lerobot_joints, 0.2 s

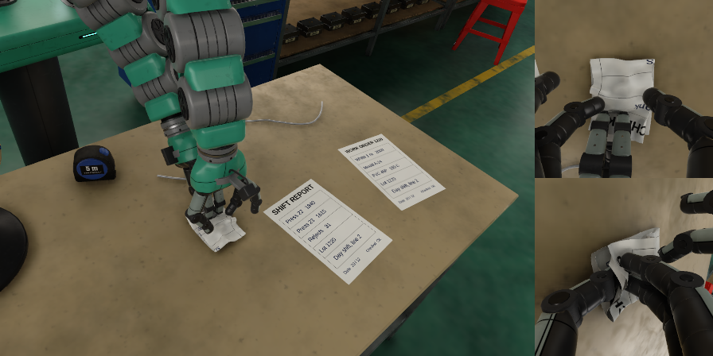R joints -42 15 22 25 53 -14 -55, 753 -16 18, 69 -11 -72, 70 -14 70, 0, tips 0 -6 146, 12 5 147, -12 5 148. L joints -5 24 -10 6 2 26 105, 799 -35 46, 11 3 -99, -17 -98 -4, 54, tips 0 26 145, 12 -64 147, -12 -25 146. Camera 1099 -372 602, -39 60 -70, 74 66 14
{"right_j1.pos": -41.8, "right_j2.pos": 15.2, "right_j3.pos": 22.0, "right_j4.pos": 25.2, "right_j5.pos": 53.2, "right_j6.pos": -13.5, "right_j7.pos": -55.0, "right_grip.pos": 0, "right_thumb_x.pos": 0.0, "right_thumb_y.pos": -6.2, "right_thumb_z.pos": 146.0, "right_index_x.pos": 11.5, "right_index_y.pos": 5.1, "right_index_z.pos": 147.2, "right_middle_x.pos": -11.5, "right_middle_y.pos": 4.6, "right_middle_z.pos": 147.9, "left_j1.pos": -5.0, "left_j2.pos": 23.9, "left_j3.pos": -10.3, "left_j4.pos": 5.9, "left_j5.pos": 2.3, "left_j6.pos": 26.0, "left_j7.pos": 104.7, "left_grip.pos": 42, "left_thumb_x.pos": 0.0, "left_thumb_y.pos": 25.9, "left_thumb_z.pos": 145.4, "left_index_x.pos": 11.5, "left_index_y.pos": -64.5, "left_index_z.pos": 146.9, "left_middle_x.pos": -11.5, "left_middle_y.pos": -25.1, "left_middle_z.pos": 146.4}

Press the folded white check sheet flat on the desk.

{"right_j1.pos": -41.8, "right_j2.pos": 15.3, "right_j3.pos": 22.1, "right_j4.pos": 25.1, "right_j5.pos": 53.1, "right_j6.pos": -13.5, "right_j7.pos": -54.9, "right_grip.pos": 0, "right_thumb_x.pos": 0.0, "right_thumb_y.pos": 4.8, "right_thumb_z.pos": 140.7, "right_index_x.pos": 11.5, "right_index_y.pos": -3.5, "right_index_z.pos": 143.5, "right_middle_x.pos": -11.5, "right_middle_y.pos": -6.2, "right_middle_z.pos": 143.2, "left_j1.pos": -4.9, "left_j2.pos": 23.7, "left_j3.pos": -10.4, "left_j4.pos": 6.3, "left_j5.pos": 2.5, "left_j6.pos": 25.6, "left_j7.pos": 104.6, "left_grip.pos": 43, "left_thumb_x.pos": 0.0, "left_thumb_y.pos": 26.4, "left_thumb_z.pos": 145.3, "left_index_x.pos": 11.5, "left_index_y.pos": -65.8, "left_index_z.pos": 146.9, "left_middle_x.pos": -11.5, "left_middle_y.pos": -24.7, "left_middle_z.pos": 146.4}
